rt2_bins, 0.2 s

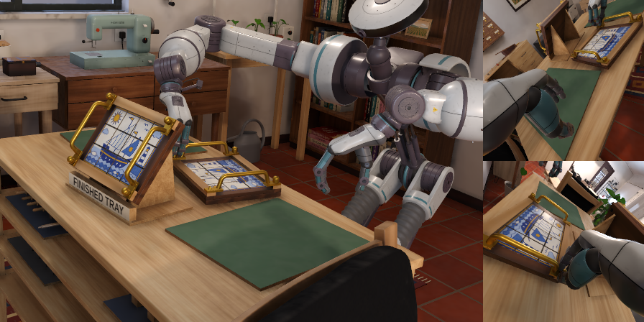R 726 -307 65, 10 0 -100, 48 88 5, 4, tips 21 43 153, 30 66 153, 5 69 154. L 678 257 121, 0 0 -100, -71 70 0, 66, tips 21 -15 153, 30 -101 155, 5 -101 154. Base. Camera 1997 1104 693, -70 -63 -32, -69 72 8

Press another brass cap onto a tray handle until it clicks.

0 128 128 127 128 128 128 255 127 123 131 129 132 130 128 129 129 128 128 128 128 128 128 114 128 128 128 128 128 128 128 128 128 128 128 128
